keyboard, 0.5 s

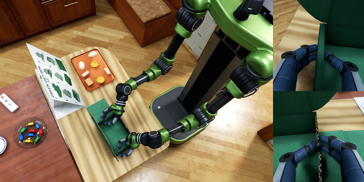R -111 1273 446, -67 59 -44, -55 -1 83, 1, tips 0 -9 142, 12 10 145, -12 9 144. L -7 1278 261, -63 64 -44, -57 0 82, 3, tips 0 11 143, 12 -9 145, -12 -9 145. Base. Camera 1319, 6 88 46, 100 -7 0

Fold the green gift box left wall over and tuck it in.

R> z30 thumb 0 -15 3 index 0 14 2 middle 0 13 2 L> x3
